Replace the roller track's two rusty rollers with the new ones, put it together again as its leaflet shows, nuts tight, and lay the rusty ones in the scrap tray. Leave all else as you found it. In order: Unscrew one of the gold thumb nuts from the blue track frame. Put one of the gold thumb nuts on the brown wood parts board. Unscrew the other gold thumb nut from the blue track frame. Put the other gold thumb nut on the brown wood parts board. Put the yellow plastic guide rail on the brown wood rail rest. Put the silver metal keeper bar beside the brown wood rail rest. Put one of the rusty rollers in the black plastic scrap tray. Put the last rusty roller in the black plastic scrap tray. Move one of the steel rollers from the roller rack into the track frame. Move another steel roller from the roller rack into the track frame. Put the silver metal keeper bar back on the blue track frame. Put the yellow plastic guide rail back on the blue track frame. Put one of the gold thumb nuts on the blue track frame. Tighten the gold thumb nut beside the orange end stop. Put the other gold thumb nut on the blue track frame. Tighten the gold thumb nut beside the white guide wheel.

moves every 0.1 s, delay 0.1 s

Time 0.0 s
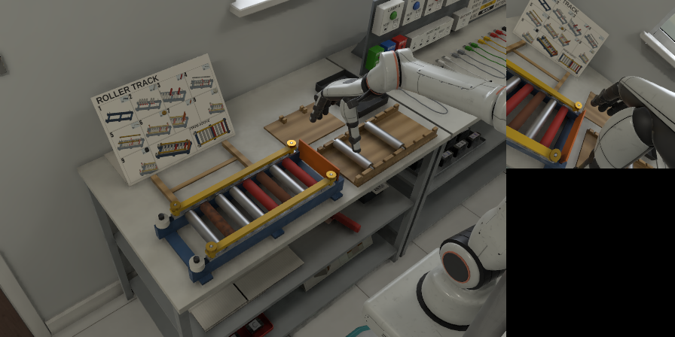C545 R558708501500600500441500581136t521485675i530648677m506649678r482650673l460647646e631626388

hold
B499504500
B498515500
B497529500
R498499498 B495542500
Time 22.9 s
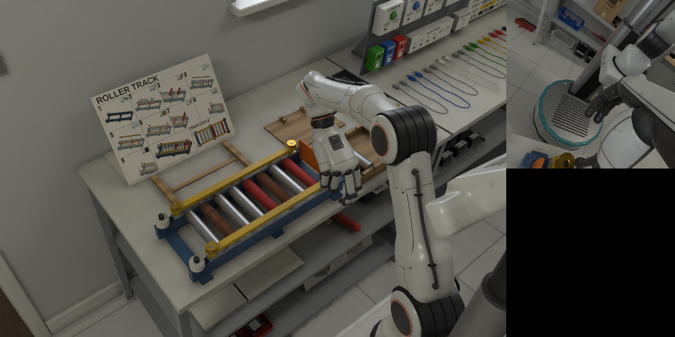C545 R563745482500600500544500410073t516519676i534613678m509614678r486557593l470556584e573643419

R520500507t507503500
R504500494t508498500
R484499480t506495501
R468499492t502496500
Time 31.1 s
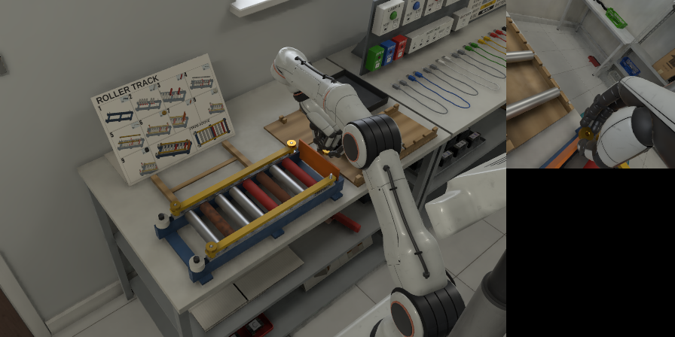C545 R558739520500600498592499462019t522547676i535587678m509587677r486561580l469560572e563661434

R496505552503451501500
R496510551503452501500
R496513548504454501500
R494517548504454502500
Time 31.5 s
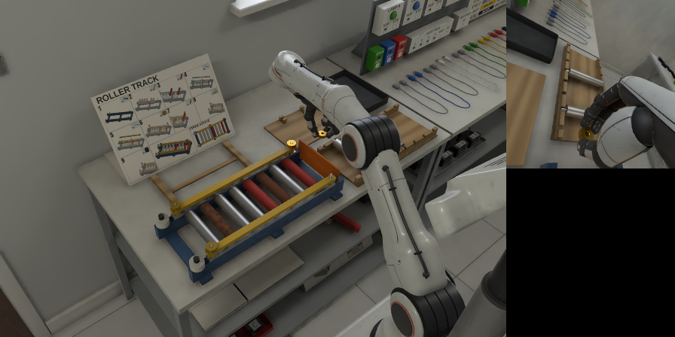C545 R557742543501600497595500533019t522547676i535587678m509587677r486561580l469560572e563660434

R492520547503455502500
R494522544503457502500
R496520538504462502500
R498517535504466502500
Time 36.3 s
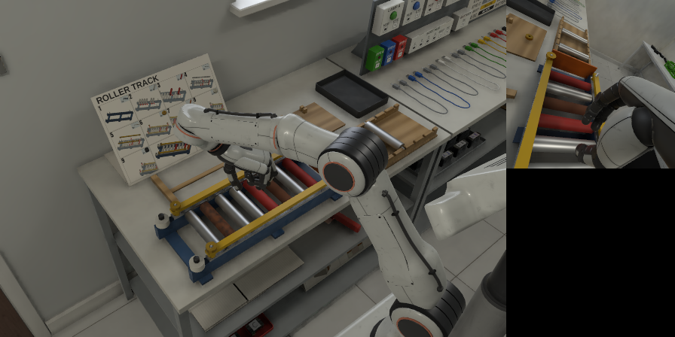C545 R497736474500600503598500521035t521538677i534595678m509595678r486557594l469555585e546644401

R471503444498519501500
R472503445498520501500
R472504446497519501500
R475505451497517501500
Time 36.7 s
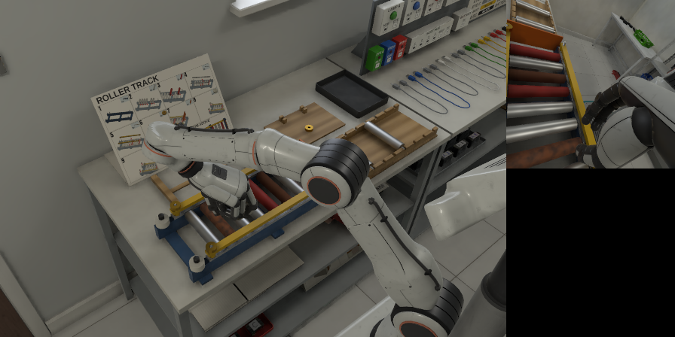C545 R484737450500600503600500492035t521538677i534595678m509595678r486557594l469555585e538647397

R480504460498514501500
R487502472498510501500
R494500486498505501500
hold
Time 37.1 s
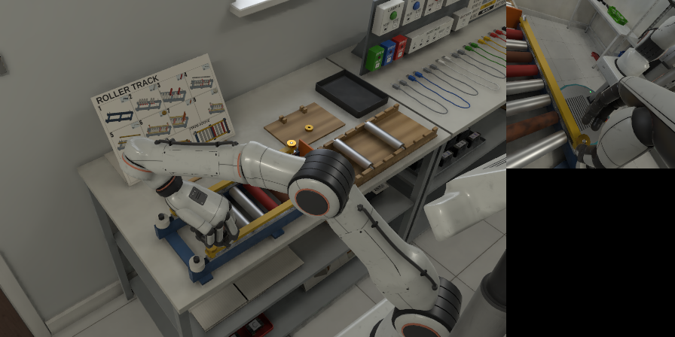C545 R475739433500600502596500471035t521538677i534595678m509595678r486557594l469555585e533651395

hold
R501501500
R501510499
R502518499
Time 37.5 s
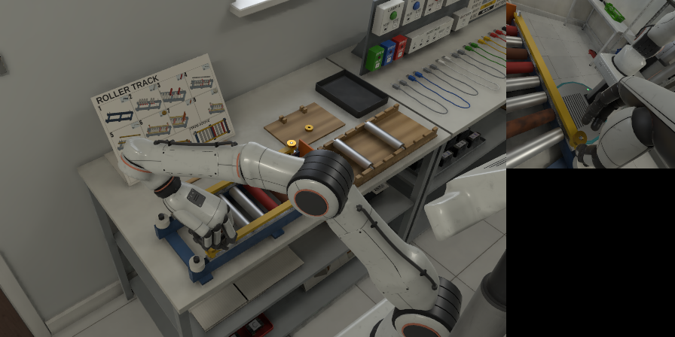C545 R474739432500600501595500470035t521538677i534595678m509595678r486557594l469555585e532651395

R502516499
R501509499
R501504499
R501501500t500504500i500497500m500497500
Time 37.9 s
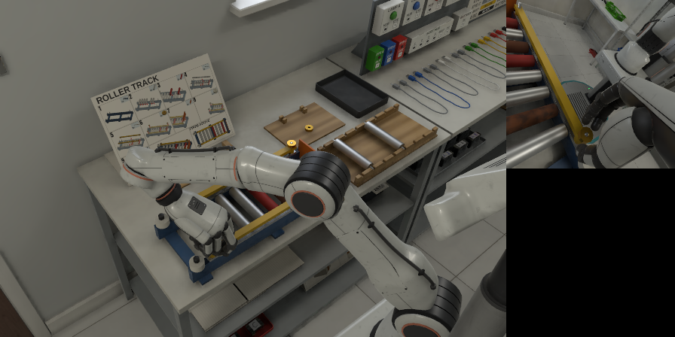C545 R474746432500600500595500470035t521538677i534595678m509595678r486557594l469555585e531652395

R501500501499499501500t500509500i500492500m500492500
R501499501499498501500t500513500i500488500m500488500
R501499501500497500500t500501500i500498500m500500499
R500499501501497500500t501508497i499494497m500499498r500500498l501500499
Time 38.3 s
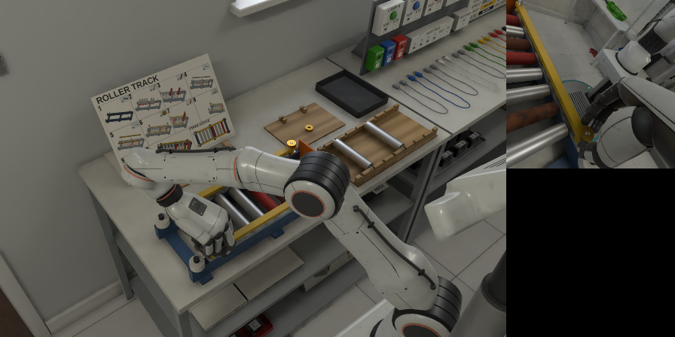C545 R474746432499600499596500471025t521544677i534593679m509588678r486557594l469555585e531652395

Rt502521492i498488495m499493495r500500496l501501496
Rt503532487i497481493m499486494r500500496
Rr500500496l501501496
R502498502t502531488i498479493m500487495r500500496l501501497
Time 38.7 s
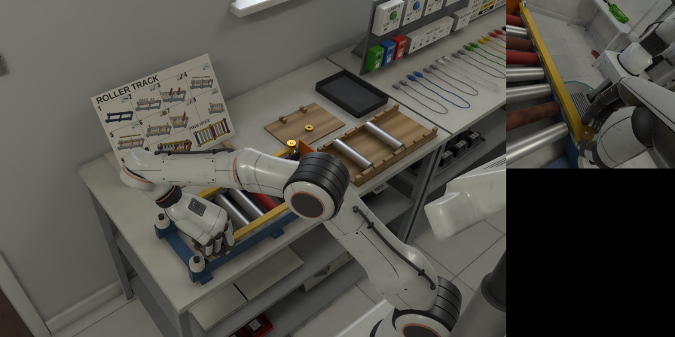C545 R474746432500600500596500473022t523547676i534593679m508587676r486557590l470556581e531652395

R503497502501495501500i498480494m500490496r500500496l501501497
R502497502501476501500r500501496l500501497
R501497502501454501500r500501496l500501497
R501498504502444501500
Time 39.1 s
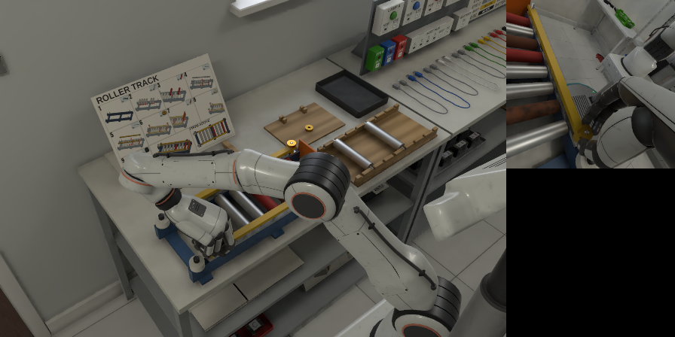C545 R474746431500600499599500487019t523548676i532593679m509583675r486558586l470557577e532651393

R500498508503441501500r499501496l500501497
R497497511503439502500t507524491i500477494m500497500l500501497
R495497509503444502500t505513495
R492496507503464503500t501499501i502496499m500501501r500500502l501499501
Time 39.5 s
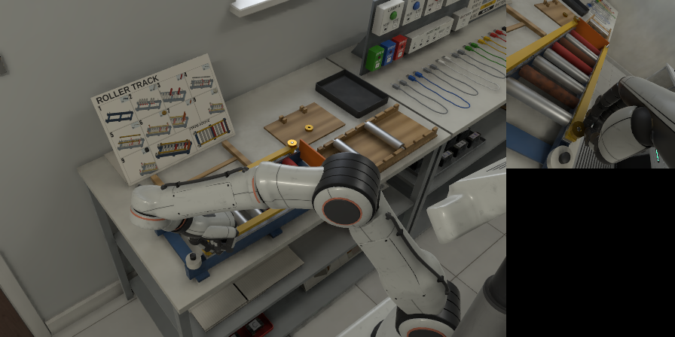C545 R476747430501600497577501564000t522570668i530581675m509578673r486559581l470559574e543639382

R491496507t499485506i502503501m500505502r500499506l501498505
Rt498468508i503511501m500515503r500498512l500499507
R494498502502498501500t499471509i502504501m500507503l500498505
R500499507504498499500t503463509i502508501m500509502l500499502
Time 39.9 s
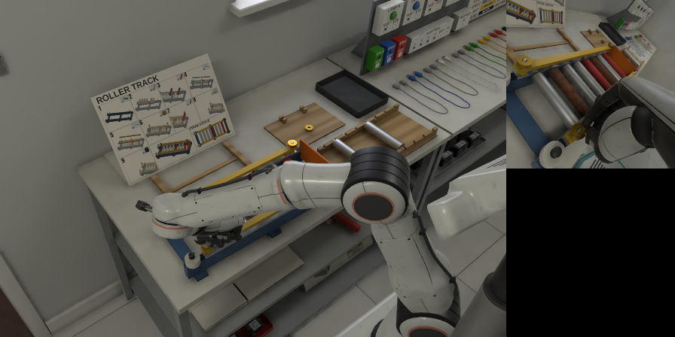C545 R476746433500600499555501584000t519569668i532587677m508584676r486557587l470557578e551634379

R507500513506499497500t505469504i501510500m500509501r500500503l500500502
R507499511504500498500t503471500i500515500m500515500l500500502
R504499504t500485499i499516500m500517500l500500502
Rt499495499i499513500m500515500l500500502
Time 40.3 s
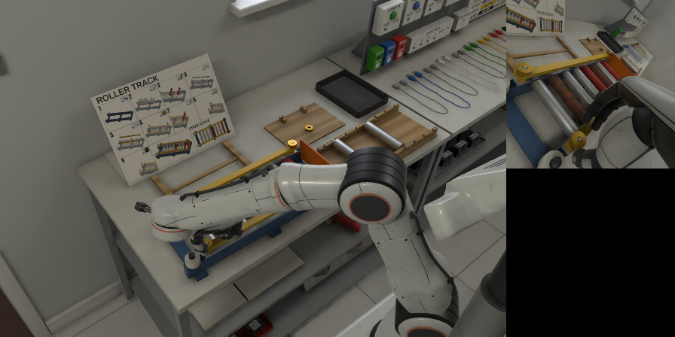C545 R477745437502600505553495585055t523523677i534600678m509599678r486557594l469557581e550635379

Rt499502500l501500502
Rt499502500
Rl501499501
R502499501
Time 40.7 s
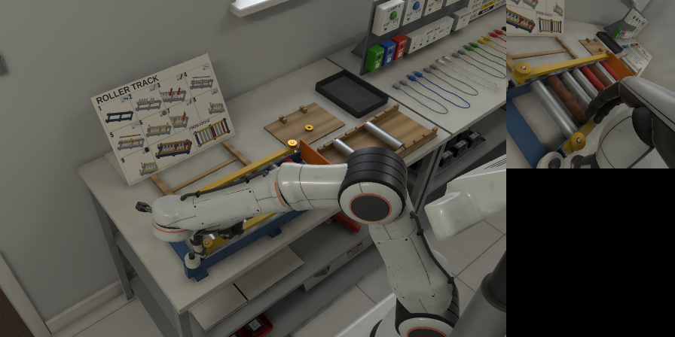C545 R477745437502600505553494585073t522519677i533613678m509613678r486557594l470556584e550635379

Rl500499501
hold
hold
R509498506
R516497512
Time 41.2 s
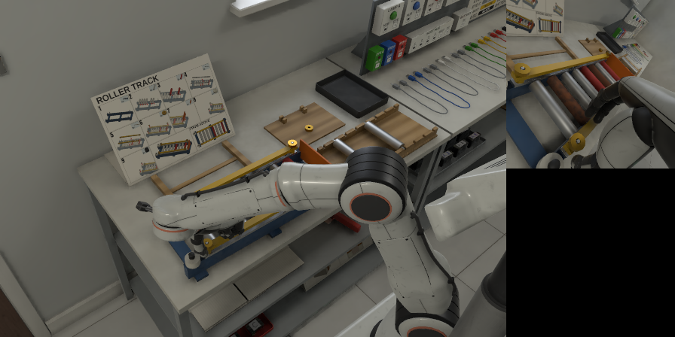C545 R477745437502600505553494585073t521519676i533613678m509613678r486557594l470555585e550635379

R518498517
R513498519t501503500
R504499521500501499500
R493498521t504505500
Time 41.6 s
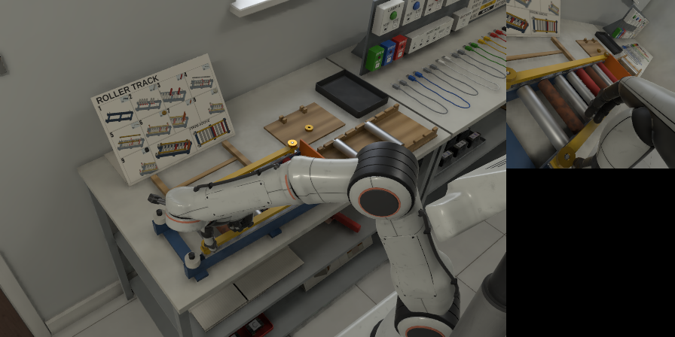C545 R483745443502600505553495585076t518516676i533613678m509613678r486557594l470555585e554633380

R483499515t506504500
R476499506t511502501
R477499493t510496501
R484500482t506494501
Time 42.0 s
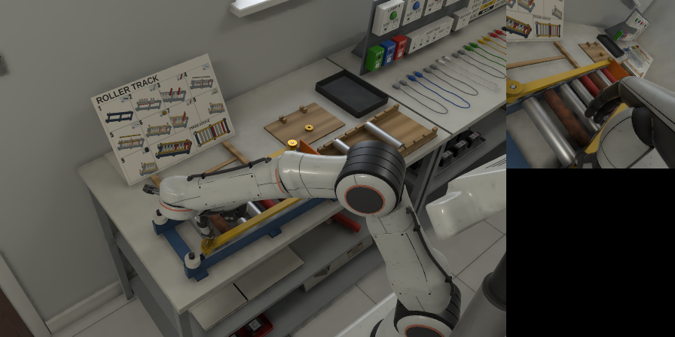C545 R478745450504600505553494585065t520527676i533613678m509613678r486557594l470555585e549636383

R496500476t502491501
R508500476t497492501
R519500484t495495500
R525500495t492498500
